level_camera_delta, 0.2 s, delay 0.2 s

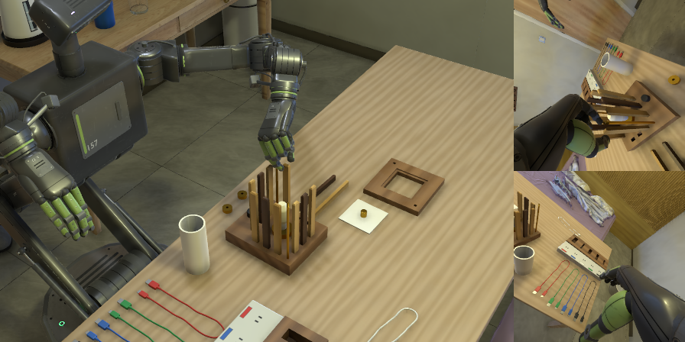R -377 821 879, 0 100 0, 80 0 -60, 96, tips 15 -12 123, 21 106 124, 4 106 125, -13 107 122, -28 104 102. L 37 932 1158, 35 90 -27, 61 0 79, 11, tips 15 -28 124, 15 -66 125, 7 -44 74, -10 -40 66, -21 -39 60. Base. Camera 1128, -2 64 77, 100 3 0

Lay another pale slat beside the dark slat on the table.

R500500500 L500515501500500500493t500494499i501507499m499500500r500500500l501500500 B500500500
